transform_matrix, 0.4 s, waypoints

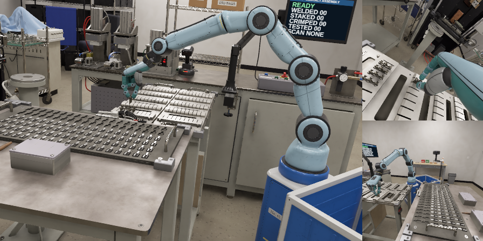R 864 505 854, 0 1 -100, 72 69 1, 0, tips 19 44 148, 19 69 148, 8 53 75, -12 51 67, -26 49 61. Camera -504 1210 1268, 76 -56 -32, -56 -82 9
matrix: -0.691 0.723 0.001 0.864 0.723 0.691 0.011 0.505 0.007 0.009 -1.000 0.854; gripper: 0.000; thumb: 0.019 0.044 0.148; index: 0.019 0.069 0.148; middle: 0.008 0.053 0.075; ring: -0.012 0.051 0.067; little: -0.026 0.049 0.061

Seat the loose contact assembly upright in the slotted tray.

matrix: -0.691 0.723 0.001 0.866 0.723 0.691 0.011 0.508 0.007 0.009 -1.000 0.853; thumb: 0.020 0.054 0.145; index: 0.021 0.061 0.145; ring: -0.012 0.050 0.067; little: -0.025 0.048 0.061
